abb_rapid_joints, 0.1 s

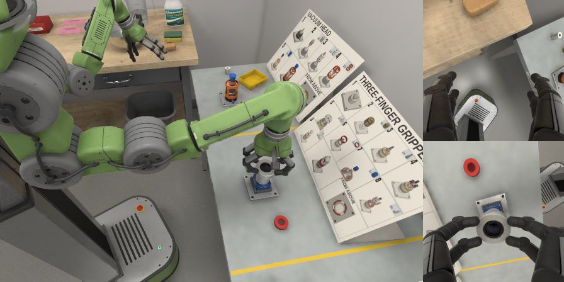R joints 20 -9 80 37 126 139 -35, 500 -355 105, 0 -1 -100, -78 62 -1, 42, tips 20 -29 131, 18 29 130, -18 28 130, -18 -28 130. L joints 30 -19 55 94 133 147 -133, 458 353 138, 35 -3 -94, 59 -77 25, 126, tips 18 74 147, 18 -74 147, -18 -74 147, -18 74 147. Torso joints 743. Base. Camera 152 -595 690, 36 54 -76, 83 -56 0
T_ROB_R: MoveAbsJ [20.1,-8.8,80.4,37.0,126.2,138.7,-35.0], vmax, fine, tool0;
T_ROB_R: g_MoveTo 41.9;
T_ROB_R: Set_thumb [19.6,-28.8,130.6];
T_ROB_R: Set_index [18.4,29.1,130.3];
T_ROB_R: Set_middle [-18.4,27.9,130.3];
T_ROB_R: Set_ring [-18.4,-27.6,130.0];
T_ROB_L: MoveAbsJ [29.5,-18.9,55.1,93.9,133.0,147.1,-132.7], vmax, fine, tool0;
T_ROB_L: g_MoveTo 126.1;
T_ROB_L: Set_thumb [18.4,74.0,146.6];
T_ROB_L: Set_index [18.4,-74.1,146.5];
T_ROB_L: Set_middle [-18.4,-74.1,146.5];
T_ROB_L: Set_ring [-18.4,74.1,146.5];
Set_torso [743.0];
Set_base [0.0,0.0,0.0];

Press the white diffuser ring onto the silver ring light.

T_ROB_R: MoveAbsJ [20.1,-8.7,79.0,37.7,127.1,137.5,-34.1], vmax, fine, tool0;
T_ROB_R: g_MoveTo 27.4;
T_ROB_R: Set_thumb [18.1,-12.6,123.0];
T_ROB_R: Set_index [18.4,5.5,118.9];
T_ROB_R: Set_middle [-18.4,6.4,119.8];
T_ROB_R: Set_ring [-18.4,-6.1,119.6];
T_ROB_L: MoveAbsJ [29.4,-18.9,55.1,93.8,132.9,147.1,-132.7], vmax, fine, tool0;
Set_base [0.0,-0.1,0.0];
